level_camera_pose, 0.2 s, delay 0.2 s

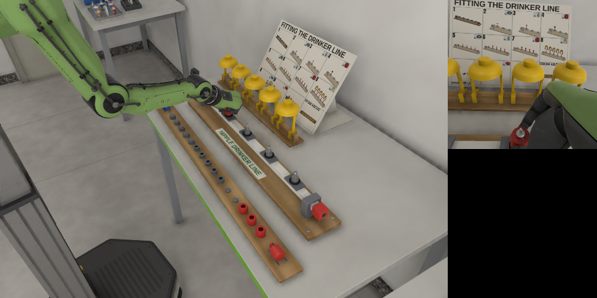R -29 686 1056, -9 87 48, 98 0 17, 11, tips 15 28 124, 15 65 126, 7 45 62, -11 43 55. Base. Camera 786, -4 63 77, 100 7 0
R493671514491587548598500517011t500500500i500500500m500500500r500500500 B500500500

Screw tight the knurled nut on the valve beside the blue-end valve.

R493671514491588547598500518018t499495500i500505500
